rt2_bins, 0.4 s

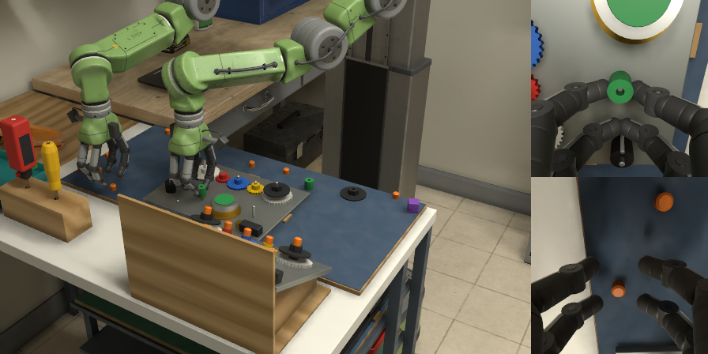R 682 -214 47, 0 0 -100, -99 -11 0, 30, tips 19 -23 147, 18 23 146, -18 23 146, -18 -23 147. L 604 -18 52, 0 0 -100, 99 12 0, 13, tips 18 14 146, 18 -14 146, -18 -4 146, -18 7 146. Base. Camera 1470 883 793, -67 -54 -50, -63 78 -1

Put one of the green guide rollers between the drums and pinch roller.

0 128 128 128 128 128 128 195 128 128 128 128 128 128 128 128 128 128 128 128 127 128 122 128 128 128 255 128 128 128 128 128 128 128 128 128 128 128 128 128 128 128
